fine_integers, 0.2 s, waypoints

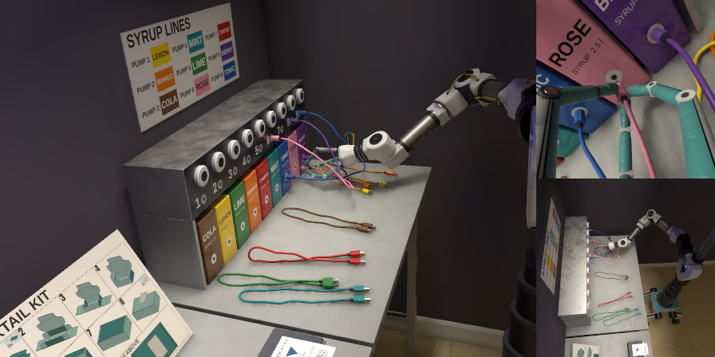R 765 -368 937, 93 -4 -37, -37 -25 -90, 11, tips 0 -17 197, 7 3 198, -9 5 198. Base. Camera 143 1255 1681, 40 -82 -41, -91 -39 -10
76478,-36826,93694,-16936,13507,-11803,1051,0,-1705,19734,701,350,19784,-882,489,19770,0,0,0

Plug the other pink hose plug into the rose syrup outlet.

76693,-36840,93659,-16841,13497,-11882,2558,0,562,18938,-2365,-1379,18182,2148,-1212,18238,-11,-3,1
